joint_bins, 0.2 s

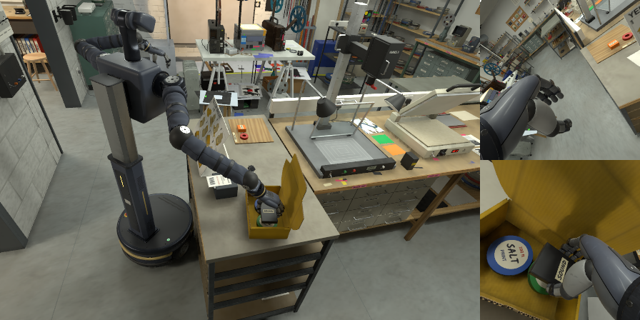R joints 100 139 -116 61 113 -35 -32, -42 -822 953, 0 0 -100, 54 -84 0, 64, tips 15 8 124, 21 87 125, 4 87 125, -13 87 122, -27 82 109. L joints 89 78 -75 131 88 -55 16, 444 210 1200, 13 -11 -99, -75 64 -17, 44, tips 15 -17 124, 21 -76 125, 4 -76 125, -13 -76 121, -28 -79 110. Torso joints 808. Base. Camera -805 -1044 1860, 69 35 -63, 50 -86 8

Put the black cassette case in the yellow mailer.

137 126 123 121 127 129 123 130 128 128 128 128 128 128 128 128 128 128 128 128 128 128 128 128 128 128 128 128 128 128 115 128 128 128 128 128 128 128 128 128 128 128 128 128 128 128 128 128 128 128
